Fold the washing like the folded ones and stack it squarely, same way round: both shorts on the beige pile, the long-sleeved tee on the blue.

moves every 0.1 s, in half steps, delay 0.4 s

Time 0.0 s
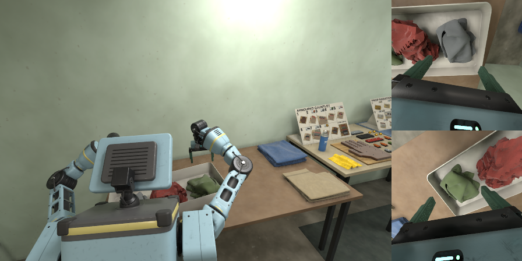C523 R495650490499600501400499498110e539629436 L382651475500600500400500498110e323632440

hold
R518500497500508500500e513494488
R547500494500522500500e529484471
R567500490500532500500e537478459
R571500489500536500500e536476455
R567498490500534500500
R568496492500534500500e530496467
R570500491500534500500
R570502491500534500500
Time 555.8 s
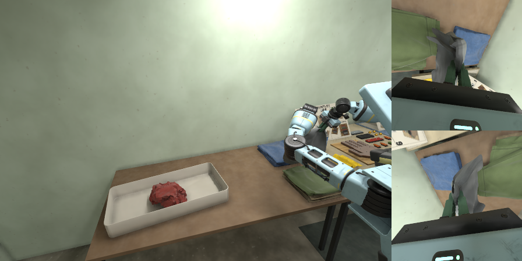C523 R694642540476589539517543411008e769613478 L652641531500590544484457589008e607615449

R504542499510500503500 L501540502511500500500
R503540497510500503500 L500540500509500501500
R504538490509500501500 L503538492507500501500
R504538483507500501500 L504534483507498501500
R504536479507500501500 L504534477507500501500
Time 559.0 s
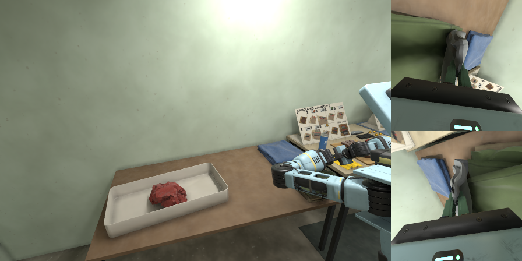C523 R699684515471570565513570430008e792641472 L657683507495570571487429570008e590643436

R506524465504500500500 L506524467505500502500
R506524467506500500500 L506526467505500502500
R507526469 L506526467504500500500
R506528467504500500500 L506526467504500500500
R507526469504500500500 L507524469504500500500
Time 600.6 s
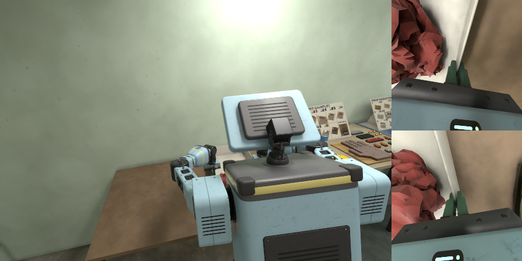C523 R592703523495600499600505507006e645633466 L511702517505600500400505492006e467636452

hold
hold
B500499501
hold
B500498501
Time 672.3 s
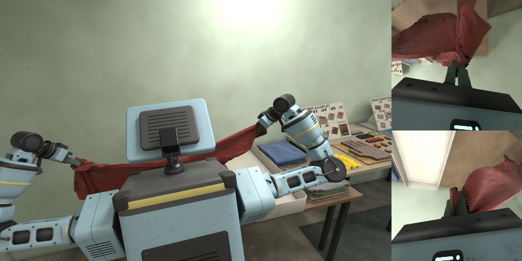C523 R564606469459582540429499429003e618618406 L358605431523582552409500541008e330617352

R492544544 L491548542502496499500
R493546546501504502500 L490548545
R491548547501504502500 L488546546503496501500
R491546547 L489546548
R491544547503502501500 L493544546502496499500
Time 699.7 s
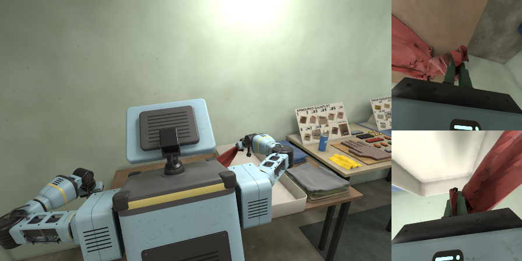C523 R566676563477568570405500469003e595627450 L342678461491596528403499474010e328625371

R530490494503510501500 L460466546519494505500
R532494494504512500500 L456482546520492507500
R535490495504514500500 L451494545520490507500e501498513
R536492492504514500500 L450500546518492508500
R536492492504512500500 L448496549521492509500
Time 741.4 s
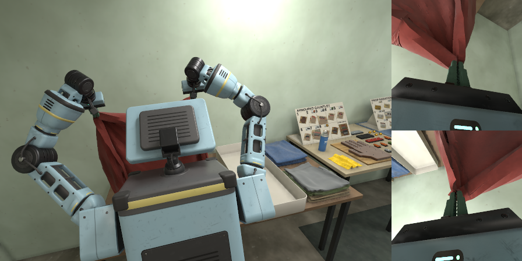C523 R490558497488576564402500481004e557562445 L378557462476577559407500462004e351572396

hold
hold
hold
hold
hold
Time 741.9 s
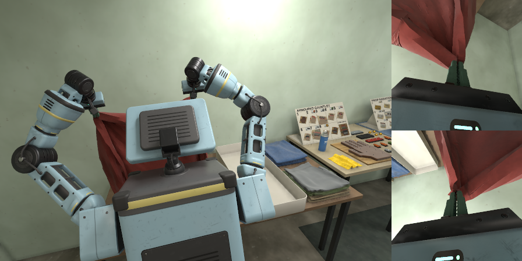C523 R490558497488576564402500481004e557562445 L378557462476577559407500462004e351572396

hold
hold
hold
hold
hold
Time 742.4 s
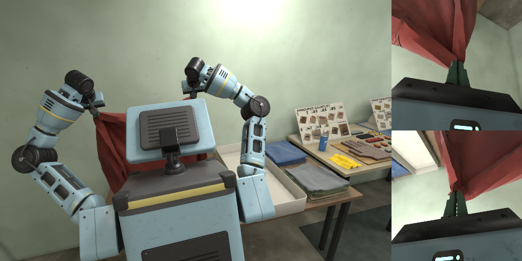C523 R490558497488576564402500481004e557562445 L378557462476577559407500462004e351572396

hold
hold
hold
hold
hold
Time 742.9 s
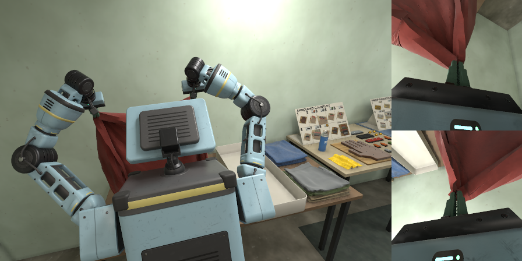C523 R490558497488576564402500481004e557562445 L378557462476577559407500462004e351572396

hold
hold
hold
hold
hold
hold
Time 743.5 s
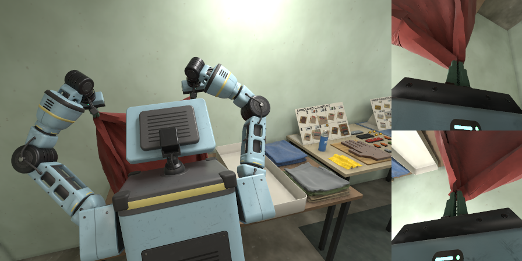C523 R490558497488576564402500481004e557562445 L378557462476577559407500462004e351572396

hold
hold
hold
hold
hold
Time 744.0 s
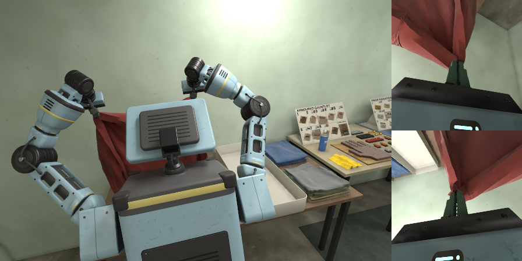C523 R490558497488576564402500481004e557562445 L378557462476577559407500462004e351572396

B499500501
B498497504
B497493508
B497489512
B496486516
L503498501 B494483519
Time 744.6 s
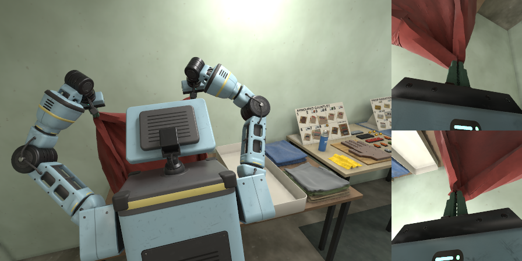C523 R490558497488576563402500481004e557562445 L378557462476577559407500462004e351572395

B493479523
B492476526
B491474530
B490471533
B490469535
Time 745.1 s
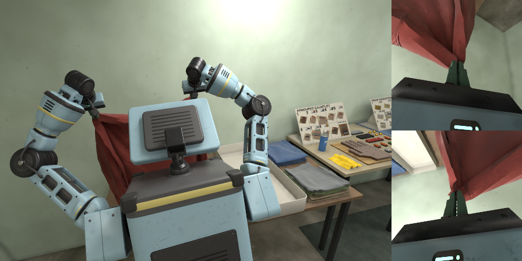C523 R490558496484576563403500476004e560562449 L380557455472577558410500457004e358572387

B490466537
B489465540
B488463542
B488462543
B488461544
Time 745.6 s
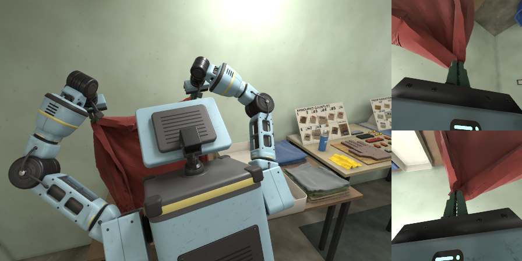C523 R491558495477576560407500464004e566562457 L387557441466577554415500447004e374572370

B488460544
B487460545
B487460545
B488460545
B488461544
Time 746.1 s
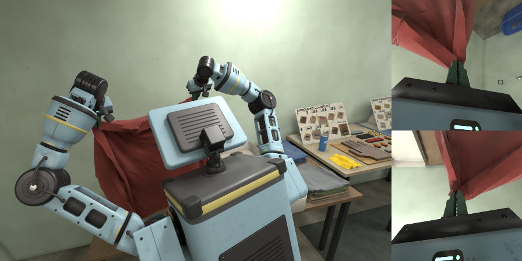C523 R492558494468576556413500450004e572562469 L398557424458577548425500434004e396572352

B488462542
B488463541
B489465539
B489467538
B490469535
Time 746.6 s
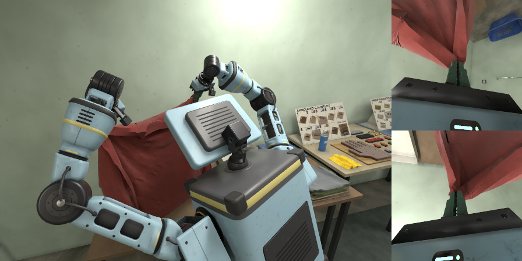C523 R494558494459576550423500436004e577562482 L412557409450577540437500422004e422572337

B491471532
B492474529
B492477526
B493480523
B494483520
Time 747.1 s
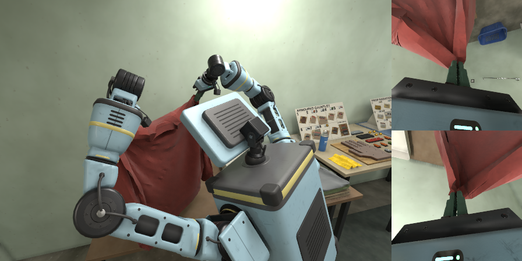C523 R495558493452576544433500426004e579562493 L426557398445577533448500414004e445572329

B495486516
B496490511
B498493507
B499497504
hold
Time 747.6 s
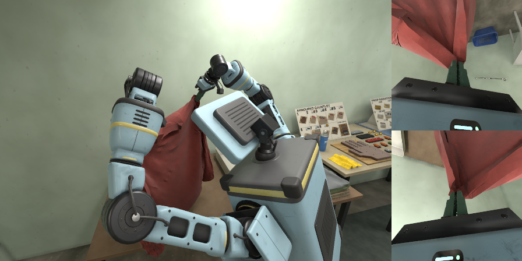C523 R496558493448576539439500420004e579562500 L435557392442577528456500410004e460572325

hold
hold
hold
hold
hold
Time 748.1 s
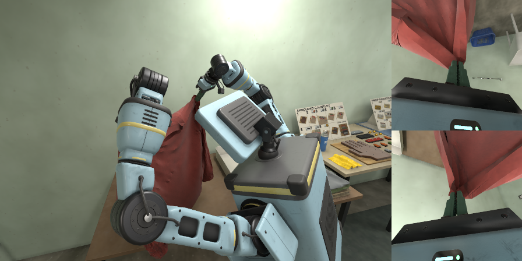C523 R496558493448576538441500419004e579562501 L437557391442577527458500409004e462572324

hold
hold
hold
hold
hold
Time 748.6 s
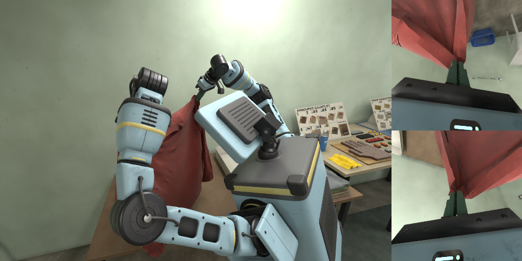C523 R496558493448576538441500419004e579562501 L437557391442577527458500409004e462572324

hold
hold
hold
hold
hold
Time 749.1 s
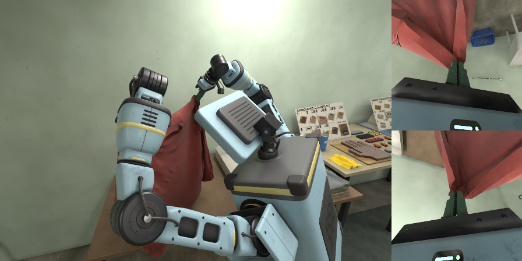C523 R496558493448576538441500419004e579562501 L437557391442577527458500409004e462572324

hold
hold
hold
hold
hold
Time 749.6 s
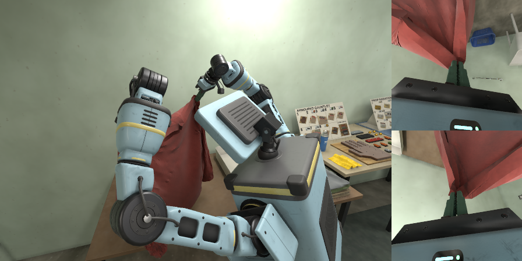C523 R496558493448576538441500419004e579562501 L437557391442577527458500409004e462572324

hold
hold
hold
R501500523506498498500 L518498512501494493500e511484506
R501500545511498496500 L538498524504490483500e521468515
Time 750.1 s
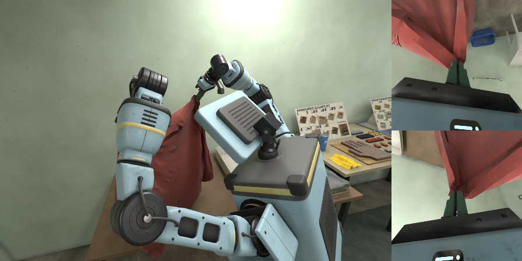C523 R496558493448576538441500419004e579562501 L437557391442577527458500409004e462572324

R503498557510498494500 L547498531503488481500e525464520
R505496554510496494500 L548500533503486481500e524466523
R504496552513496495500 L547498531504486479500e523468525
R504498552513496495500 L548496528504488479500e523470525
R505498554513496495500 L545498527504488479500
R505496554511496496500 L546498529503488481500e519478525
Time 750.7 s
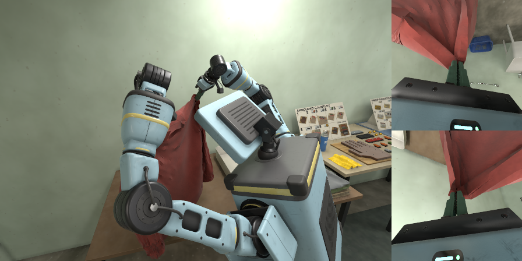C523 R496558502450576542443507418004e580563503 L445557396449582524465506406004e467565328

R504496552510498494500 L548500533503488481500
R502498549512498493500 L549500536505488481500e518480529
R502498547513498495500 L549498536504488479500
R502496549513496495500 L548496534504488479500
R502496549513496495500 L548496534503488481500
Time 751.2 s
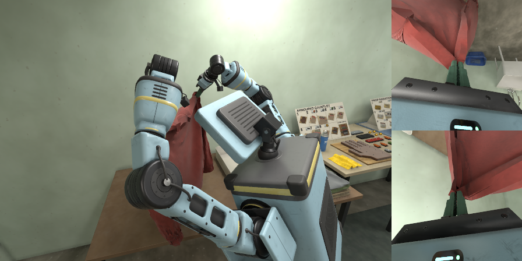C523 R497558516452574548447519418004e581565505 L457556404462590522478514403004e472558335

R500498549511496496500 L548500533503488481500e516486528
R502498547510498494500 L549500532505488481500
R503498546512498493500 L549498532505486481500
R501496540513496495500 L544498534503488481500
R502498536509496496500 L539498534501490482500
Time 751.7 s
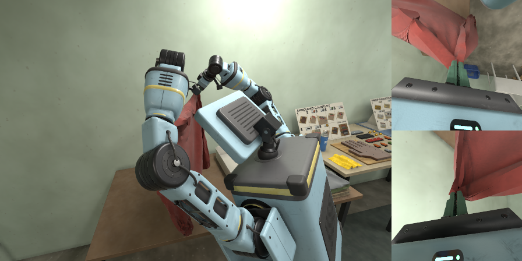C523 R497557529455571554450531419004e582567507 L470556413477595521492520402004e476555344

R501498534509498496500 L539498534502490484500
R501498534509498496500 L541498531505490485500
R500498532509498496500e502498499 L540498529505490485500e501502530
R501498534511498496500 L537498528504490483500
R501498534511496496500 L538498530502490484500
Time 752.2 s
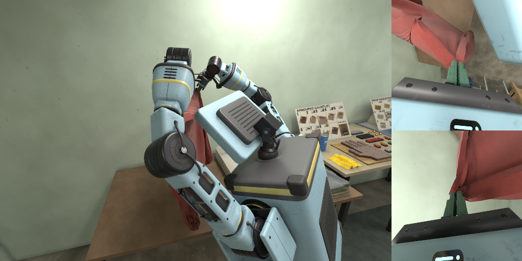C523 R498557541457568559455541421004e581568508 L482556422491597522507523403004e479553352

R502498536509496496500 L538498530502490484500
R502498536509498494500 L539498532502490484500e500506532
R499498535509498494500 L539498532504490483500
R496498532511498496500 L537498533504490483500
R499498530511498496500 L539500534504490483500e504506531
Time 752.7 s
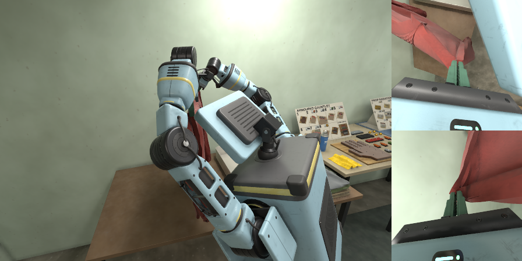C523 R498556550458564564459550423004e581569508 L493555431503597525519524405004e481553360

R501496530509496496500 L542500535502490484500
R501498530509496496500 L541500533502490484500
R501498530509498496500 L542498535505490485500
R501500530511498496500 L539496534505490485500e503510533
R500498532511498496500 L540496536502490484500
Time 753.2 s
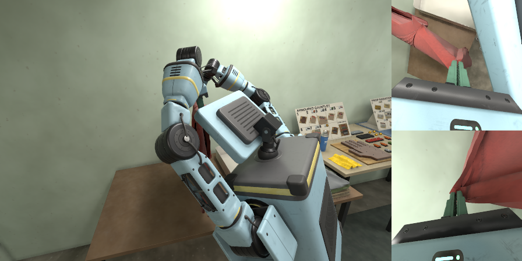C523 R498556559459561568463558427004e580570509 L503555439515595529532523408004e482555368

R499500535509498494500 L538498536502490484500
R498498533509496494500 L539498534504490483500
R501498530509496496500 L535498529504492483500
R502498516 L522498517503494490500
R500500506
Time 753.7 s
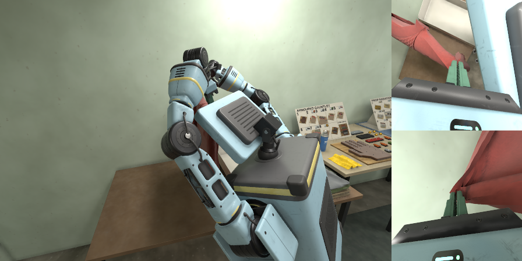C523 R498556567460557572468565431004e578571509 L514555449526591533543519412004e484556376

hold
R499500498502500499500
hold
hold
hold
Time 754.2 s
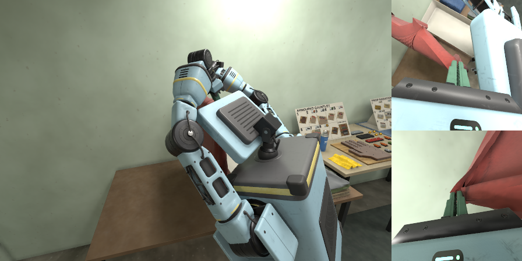C523 R498556572460554574471569434004e578572510 L520554454532588536549517415004e485557378

R500498500
L498500501
hold
L498500501
hold
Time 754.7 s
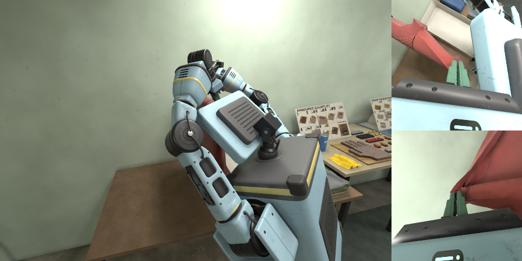C523 R498556572460554574471569434004e578572510 L520554454532588536549517415004e485557378

hold
hold
hold
hold
hold
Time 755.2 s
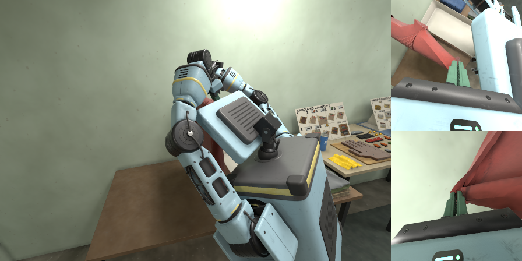C523 R498556572460554574471569434004e578572510 L519555454532588536549517415004e485557378

hold
hold
hold
hold
hold
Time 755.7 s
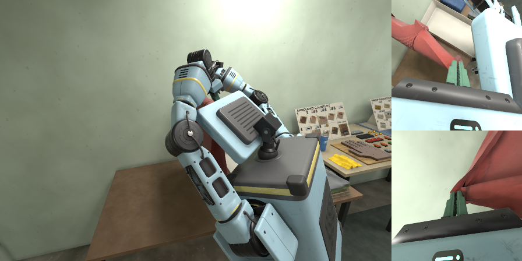C523 R498556572460554574471569434004e578572510 L519555454532588536549517415004e485557378

hold
hold
hold
hold
hold
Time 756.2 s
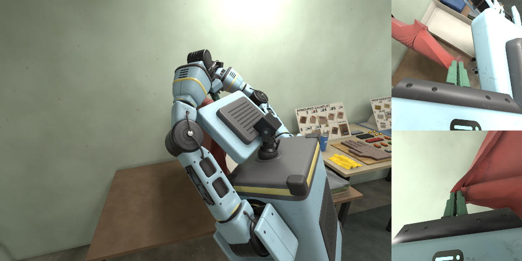C523 R498556572460554574471569434004e578572510 L519555454532588536549517415004e485557378

hold
hold
hold
hold
hold
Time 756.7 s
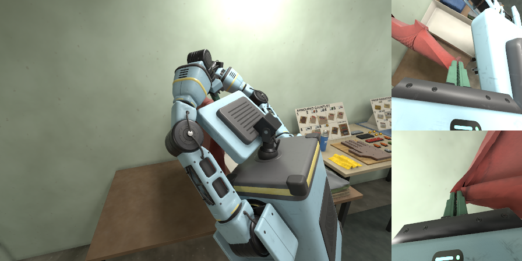C523 R498556572460554574471569434004e578572510 L519555454532588536549517415004e485557378

hold
hold
hold
hold
hold
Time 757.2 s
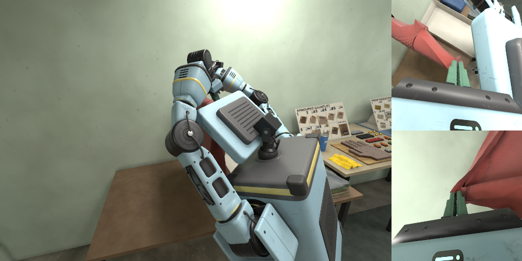C523 R498556572460554574471569434004e578572510 L519555454532588536549517415004e485557378

hold
R488514498 L490514496
R478528494 L480528493
R470536495 L472534494
R471532497e492506501 L472532494
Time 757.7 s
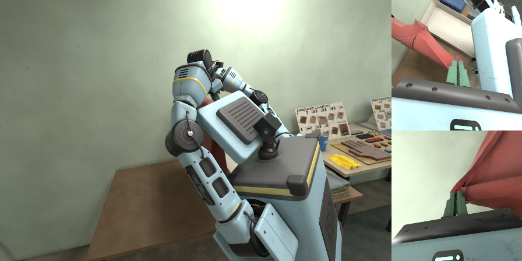C523 R498556572460554574471569434004e578572510 L519555454532588536549517415004e485557378

R473534496 L474534495
R476534494 L476536494
R473534496500498504500 L473534492
R469536497499498507500 L467534492498500501500
R467534494499496507500 L465534493496500501500
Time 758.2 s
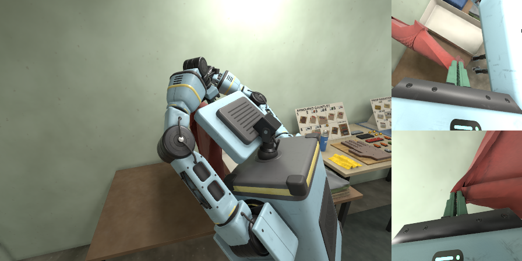C523 R492564571460554574471569434004e576575511 L514562453532588536549517415004e476562375

R469534493499496507500 L469532493
R471532492499496507500 L469532493497500503500
R469534493499496507500 L470534495
R468534491501496508500 L469536493
R469536493499496509500 L467534492498500501500e480514482
